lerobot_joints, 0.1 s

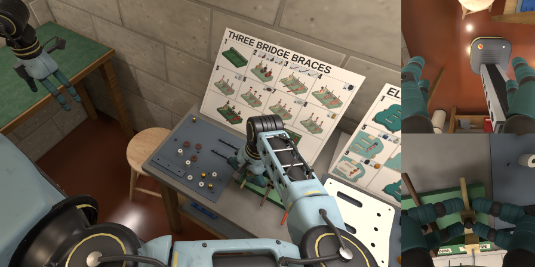R joints 82 63 -99 102 83 -75 -39, 460 -303 888, 0 -1 -100, 18 98 -1, 9, tips 19 -12 109, 19 13 109, -19 13 109, -19 -13 109. L joints -7 126 13 140 -62 66 -39, 318 250 1047, 0 0 -100, 0 -100 0, 112, tips 19 66 131, 19 -66 131, -19 -66 131, -19 66 131. Torso joints 729. Base. Camera 93 -344 1553, 51 29 -81, 52 -86 2
{"right_j1.pos": 81.9, "right_j2.pos": 63.2, "right_j3.pos": -99.1, "right_j4.pos": 102.0, "right_j5.pos": 82.5, "right_j6.pos": -75.0, "right_j7.pos": -39.5, "right_grip.pos": 8, "right_thumb_x.pos": 18.6, "right_thumb_y.pos": -12.2, "right_thumb_z.pos": 108.7, "right_index_x.pos": 18.6, "right_index_y.pos": 12.6, "right_index_z.pos": 109.3, "right_middle_x.pos": -18.6, "right_middle_y.pos": 13.0, "right_middle_z.pos": 109.1, "right_ring_x.pos": -18.6, "right_ring_y.pos": -12.8, "right_ring_z.pos": 109.2, "left_j1.pos": -6.7, "left_j2.pos": 126.5, "left_j3.pos": 13.1, "left_j4.pos": 140.2, "left_j5.pos": -61.8, "left_j6.pos": 65.7, "left_j7.pos": -39.4, "left_grip.pos": 100, "left_thumb_x.pos": 18.6, "left_thumb_y.pos": 66.1, "left_thumb_z.pos": 131.0, "left_index_x.pos": 18.6, "left_index_y.pos": -66.1, "left_index_z.pos": 131.0, "left_middle_x.pos": -18.6, "left_middle_y.pos": -66.1, "left_middle_z.pos": 131.0, "left_ring_x.pos": -18.6, "left_ring_y.pos": 66.1, "left_ring_z.pos": 131.0, "t1.pos": 728.5, "forward.pos": 0.0, "left.pos": 0.0, "turn_left.pos": 0.0}

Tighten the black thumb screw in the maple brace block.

{"right_j1.pos": 83.2, "right_j2.pos": 63.9, "right_j3.pos": -100.7, "right_j4.pos": 101.7, "right_j5.pos": 83.1, "right_j6.pos": -74.3, "right_j7.pos": -61.5, "right_grip.pos": 0, "right_thumb_x.pos": 18.6, "right_thumb_y.pos": -7.2, "right_thumb_z.pos": 108.7, "right_index_x.pos": 18.6, "right_index_y.pos": 7.6, "right_index_z.pos": 109.3, "right_middle_x.pos": -18.6, "right_middle_y.pos": 8.0, "right_middle_z.pos": 109.0, "right_ring_x.pos": -18.6, "right_ring_y.pos": -7.8, "right_ring_z.pos": 109.2, "left_j1.pos": -6.8, "left_j2.pos": 126.5, "left_j3.pos": 13.1, "left_j4.pos": 140.2, "left_j5.pos": -62.0, "left_j6.pos": 65.6, "left_j7.pos": -39.4, "left_grip.pos": 100, "left_thumb_x.pos": 18.6, "left_thumb_y.pos": 66.1, "left_thumb_z.pos": 131.0, "left_index_x.pos": 18.6, "left_index_y.pos": -66.1, "left_index_z.pos": 131.0, "left_middle_x.pos": -18.6, "left_middle_y.pos": -66.1, "left_middle_z.pos": 131.0, "left_ring_x.pos": -18.6, "left_ring_y.pos": 66.1, "left_ring_z.pos": 131.0, "t1.pos": 729.4, "forward.pos": 0.0, "left.pos": -0.1, "turn_left.pos": 0.0}
